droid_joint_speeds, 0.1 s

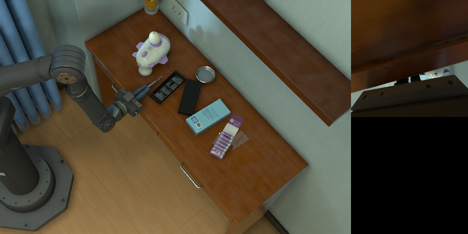R joints 84 72 93 132 73 11, 244 -597 12, 78 -61 -11, 61 79 0, 7. Camera -712 -754 1701, 45 1 -89, 11 -99 4

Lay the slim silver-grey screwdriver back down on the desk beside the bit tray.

[0.00, 0.00, 0.00, 0.00, 0.00, 0.00, 0.80]
